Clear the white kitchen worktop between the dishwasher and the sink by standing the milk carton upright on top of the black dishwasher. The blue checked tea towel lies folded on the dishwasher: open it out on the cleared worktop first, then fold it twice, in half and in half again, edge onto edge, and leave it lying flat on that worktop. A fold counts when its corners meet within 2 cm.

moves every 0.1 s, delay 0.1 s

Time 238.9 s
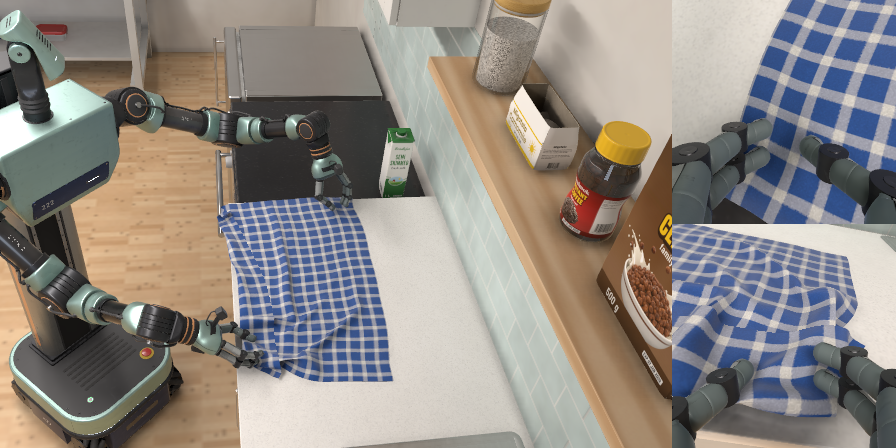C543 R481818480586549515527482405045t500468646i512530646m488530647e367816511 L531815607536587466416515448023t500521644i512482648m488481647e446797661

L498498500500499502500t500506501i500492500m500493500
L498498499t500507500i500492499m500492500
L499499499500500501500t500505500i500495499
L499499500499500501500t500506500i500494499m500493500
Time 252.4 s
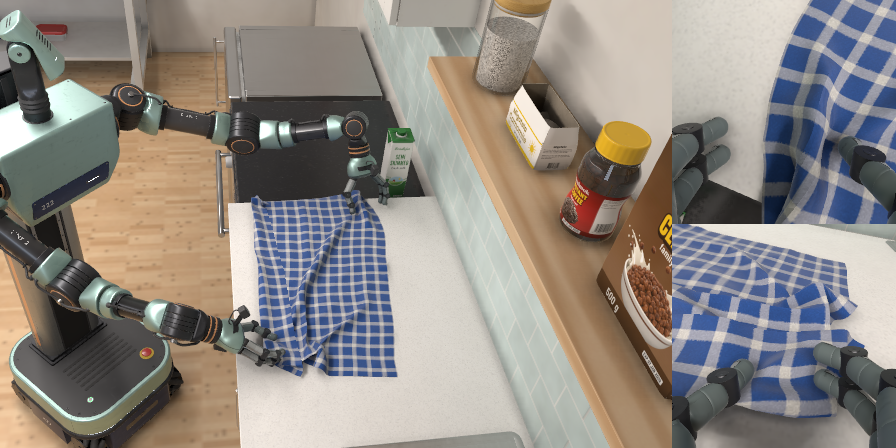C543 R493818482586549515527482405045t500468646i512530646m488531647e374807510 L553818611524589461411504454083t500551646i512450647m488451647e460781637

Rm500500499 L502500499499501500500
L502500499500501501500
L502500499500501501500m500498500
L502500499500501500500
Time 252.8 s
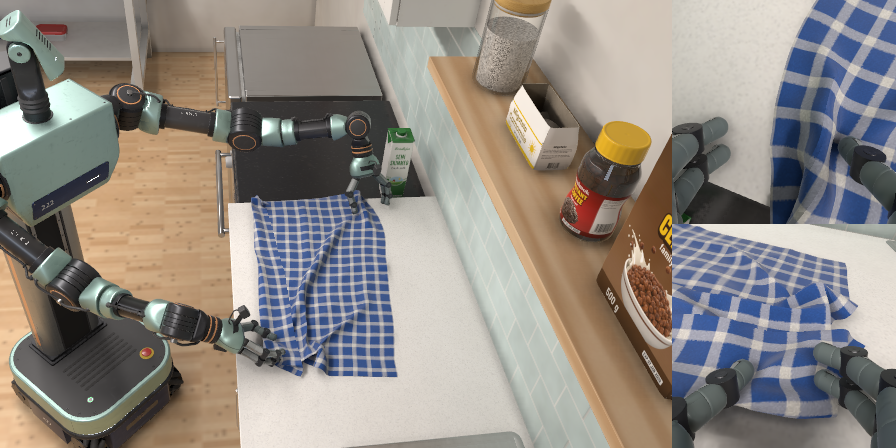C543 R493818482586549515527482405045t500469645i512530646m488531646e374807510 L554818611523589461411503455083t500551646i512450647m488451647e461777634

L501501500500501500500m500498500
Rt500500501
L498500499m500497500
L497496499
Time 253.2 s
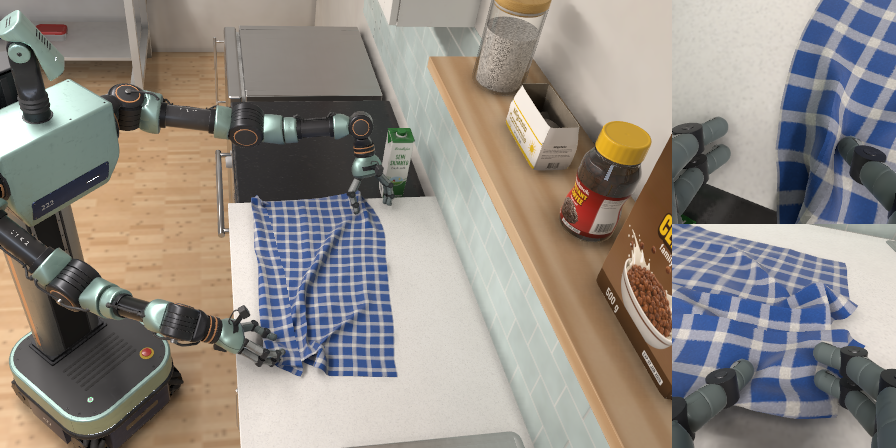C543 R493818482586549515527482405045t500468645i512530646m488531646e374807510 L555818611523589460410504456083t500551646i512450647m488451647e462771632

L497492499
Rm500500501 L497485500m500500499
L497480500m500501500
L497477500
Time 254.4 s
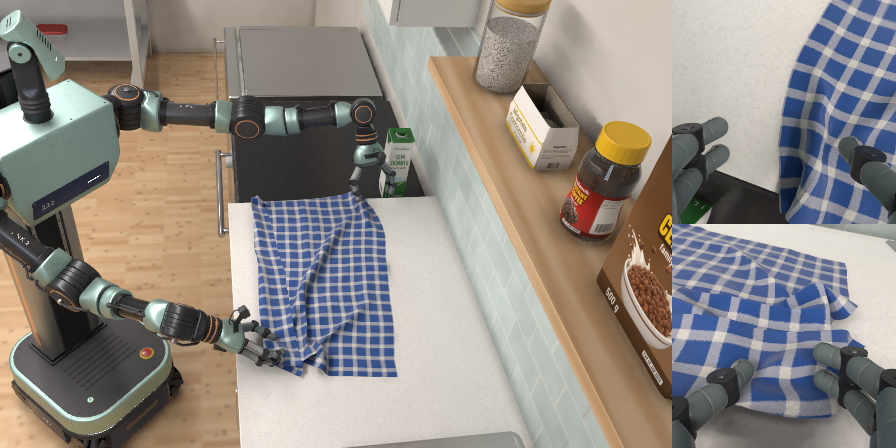C543 R493818482586549515527482405045t500468645i512530646m488530647e374807510 L555807611522589460410503457083t500551646i512450647m488450647e463765632

L499500500502496500500t500495500i500506500m500506500
L501502499504492500500t500489500i500512500m500512500
L504504498506486500500t500489500i500512500m500512500
Rt500501501 L506504497508480499500t500492500i500512500m500512500
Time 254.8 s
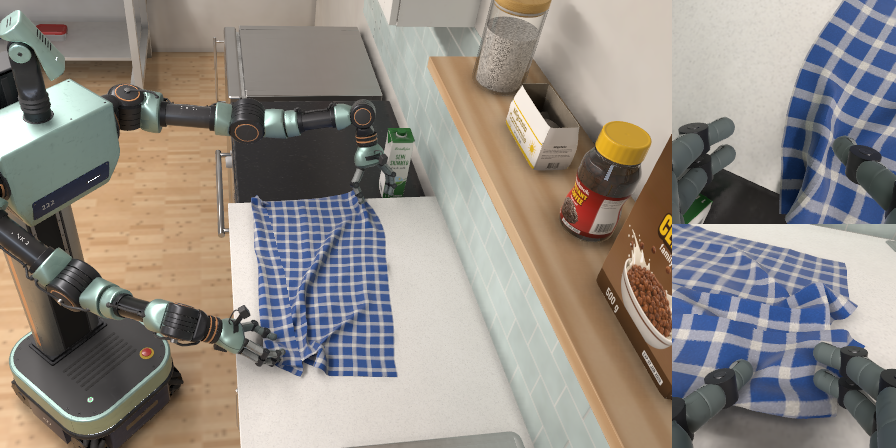C543 R493818482586549515527482405045t500468645i512530646m488530647e374807510 L557808611525591466414505449070t500544646i512457647m488457647e463767631

L507502496508476498500t500496500i500505500m500505500
Rm500501500 L507501494507474496500t500496500i500505500m500505500
Rm500501500 L506499492505475493500t500496500
L504498490504475490500i500503500m500503500
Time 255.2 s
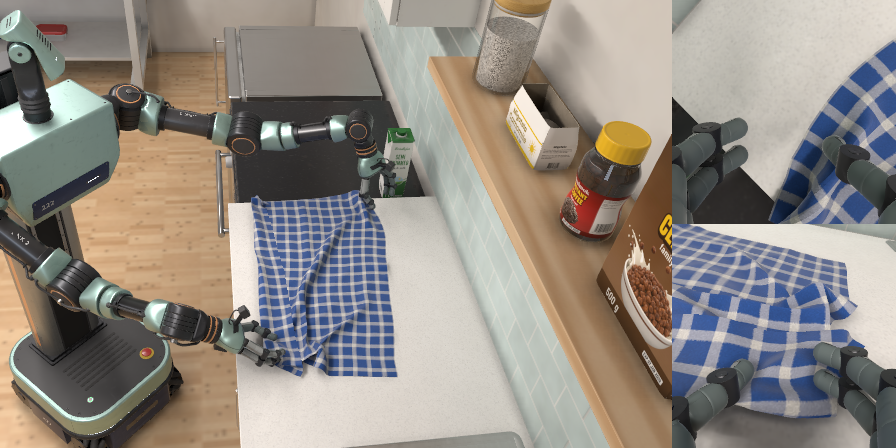C543 R493818482586549515527482405045t500468646i512530646m488531647e374807510 L561809609538592488439515423055t500537646i512465647m488465647e462774626

L500498489502476488500t500488497i500510498m500510498
Rm500499500 L497498487500476486500t500496499i500503499m500503499
L494499486498477486500t500501500i500498500m500499500
L491501485495477486500i500495501m500495501
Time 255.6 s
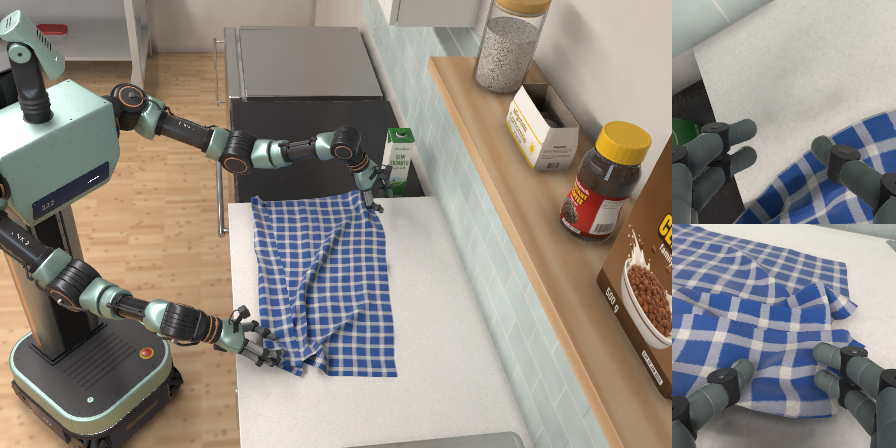C543 R493818482586549515527482405045t500469646i512530646m488531647e374807510 L562809605556583506474524406041t500530644i512471646m488471646e458787622

L489504486493479486500
L488507487493481487500
L489511489494485491500
Rt500500499 L493514493495490494500
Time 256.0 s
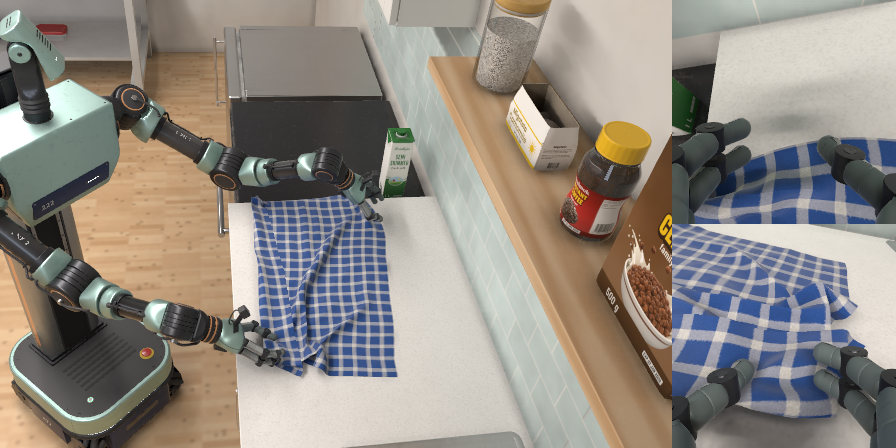C543 R493818482586549515527482405044t500469646i512530646m488530647e374807510 L558811599567572517508516402050t500534645i512467646m488467646e452800619

L496515497
L498512499499499499500
L498508500
L498504499
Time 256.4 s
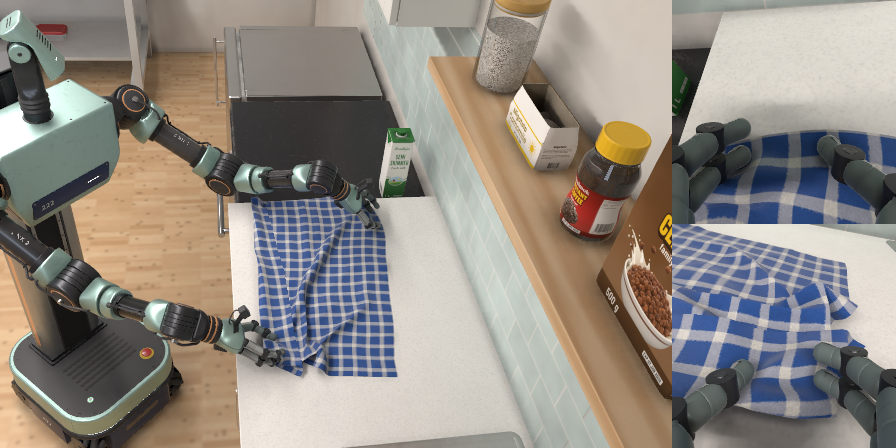C543 R493818482586549515527482405044t500469645i512530646m488530647e374807510 L557818598569570519515512402050t500534645i512467646m488467646e449805618

Rt500499500
hold
Rt500500501 L499500500
hold
Rm500501500
Rm500501500 L502500499
Rm500500499 L505500499501501500500
Rm500499500 L509500499501502500500t500501501
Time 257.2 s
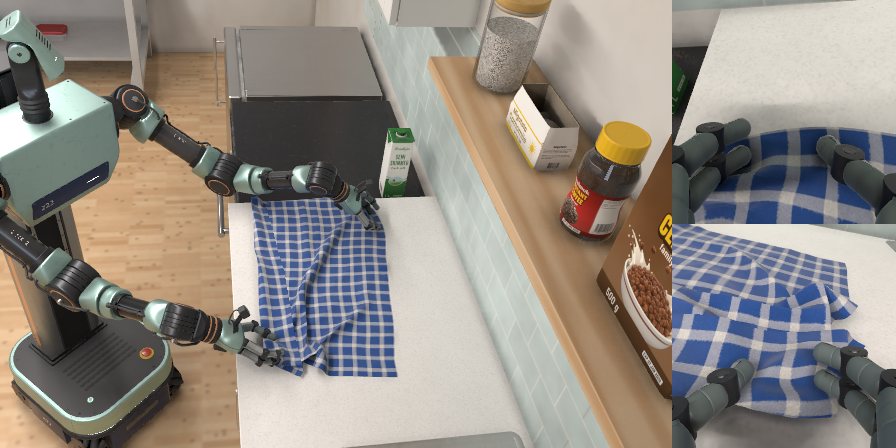C543 R493818482586549515527482405045t500469646i512530646m488531647e374807510 L557818598569570519515512402049t500534645i512467646m488467646e449805618

L512500498500503500500
L514500498500503500500
L515500498501503500500
L515500498501503500500t500502500
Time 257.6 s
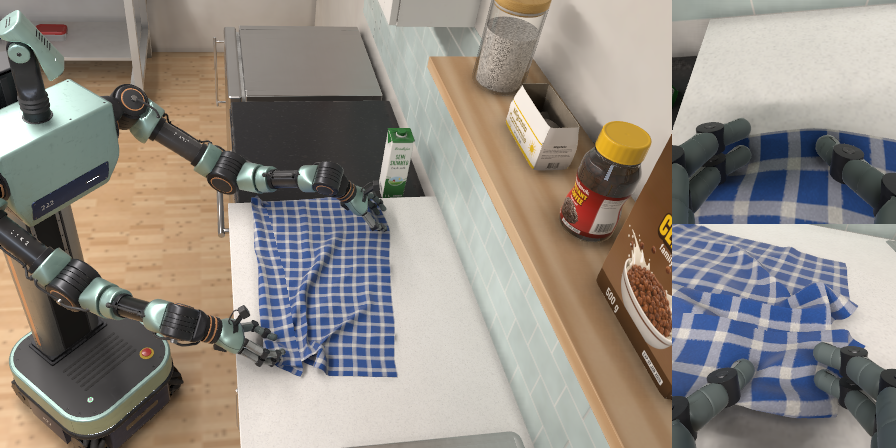C543 R493818482586549515527482405045t500469646i512530646m488531646e374807510 L562818597570570517511512401049t500533646i512467646m488467646e451801617

L514501498500503500500
L510501498
L506500499500501500500t500503500
L503500499
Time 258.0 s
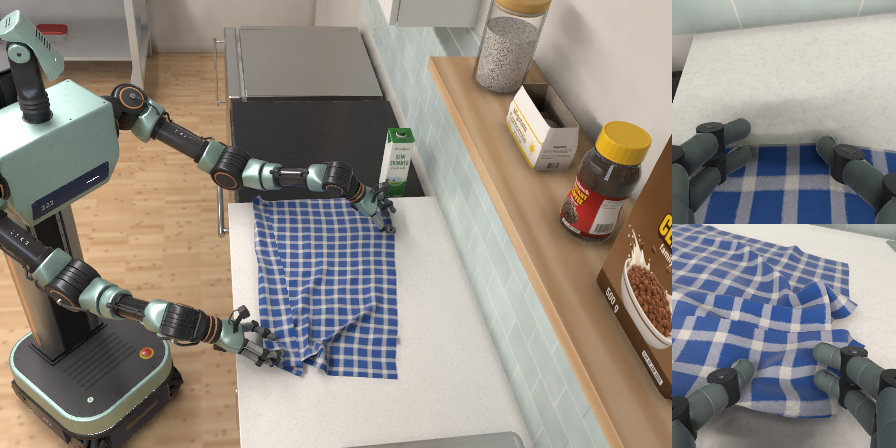C543 R493818482586549515527482405045t500469646i512530646m488531647e374807510 L568818596570570514507512401049t500533645i512467646m488467646e454795614

Rt500499499
Lt500502501
hold
L499499500t500507501i500495500m500495500
L499495500t500517500i500487500m500487500
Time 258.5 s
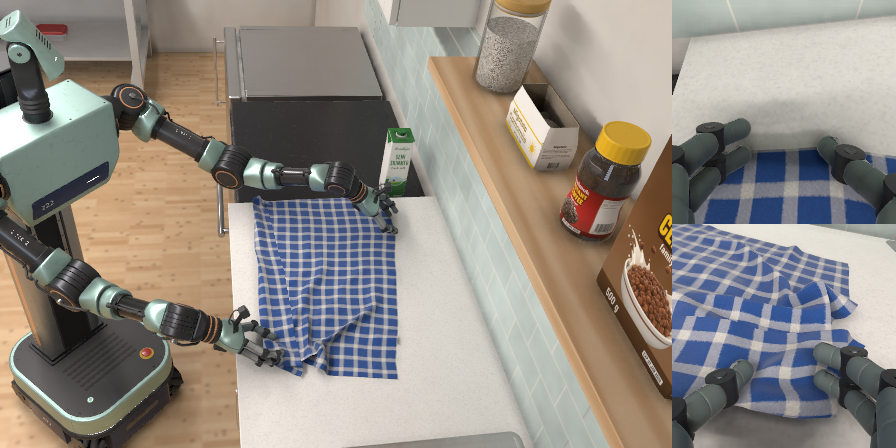C543 R493818482586549515527482405045t500468645i512530646m488531647e374807510 L569818596570570513507512401050t500534646i512467646m488467646e455794614

L499490499t500509500i500496500m500496500
L498481496501501499500t500511499i500491500m500492500
Rt500500501 L497475490500502499500t500508499i500489500m500489500
L495477475499505497500t500507500
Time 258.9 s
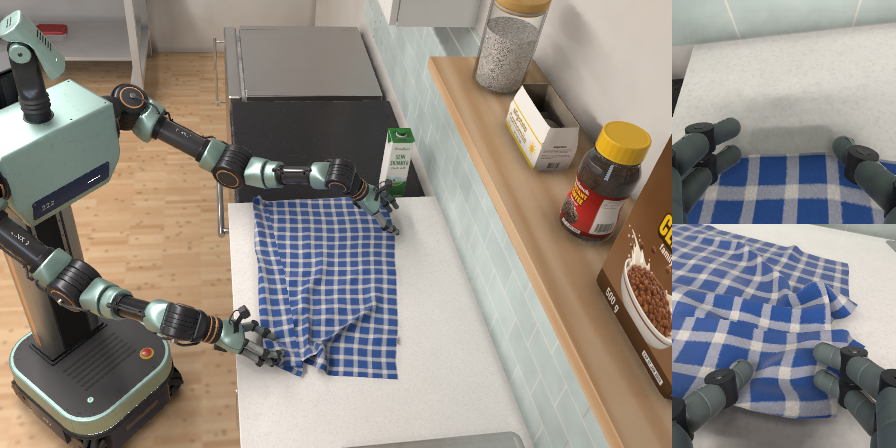C543 R493818482586549515527482405045t500468645i512530646m488530646e374807510 L570814595571570513506513401070t500546646i512459647m488459647e455793613

L494482460499507495500
L491489448499509494500
L489492441499511494500
L486497438499511495500
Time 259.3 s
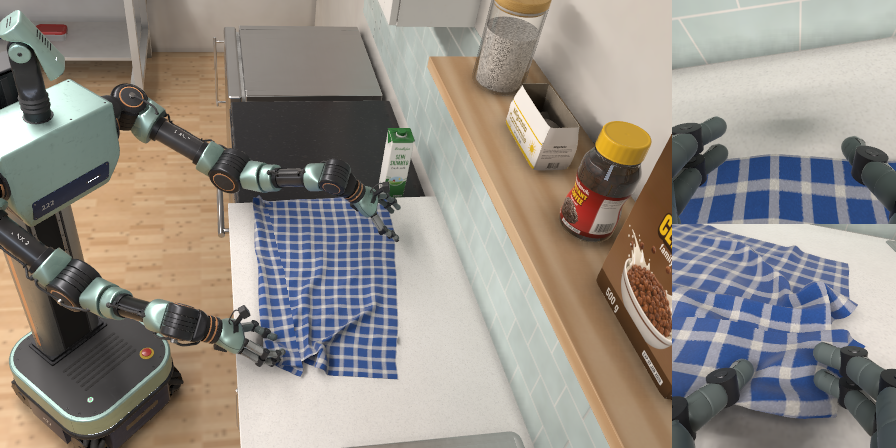C543 R493818482586549515527482405045t500468646i512530646m488530647e374807510 L567807579576565505497511401087t500553646i512449647m488449647e453793606

Rt500501500 L484498438499510495500
L482499440499510496500
L480499440498511497500
L478499441498511497500
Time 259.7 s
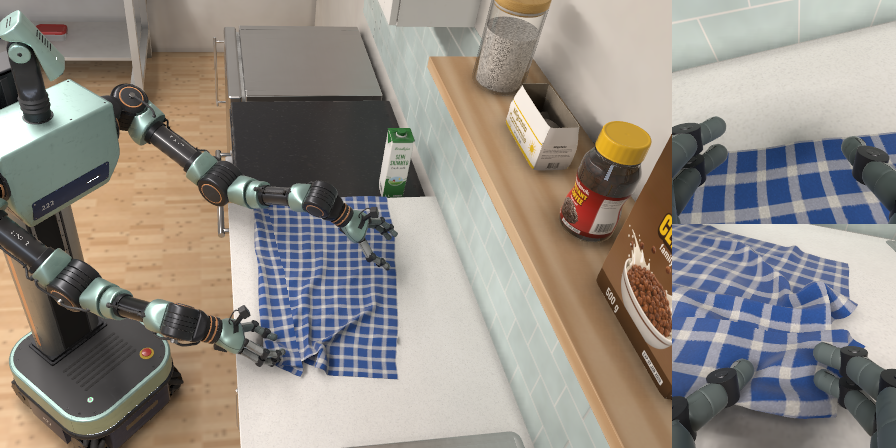C543 R493818482586549515527482405045t500468646i512530646m488531647e374807510 L561806551580560491482510402088t500553646i512449647m488448647e448794594

L476499442499511497500
L473499443499510497500
L471500444498510497500
L469501444498511498500
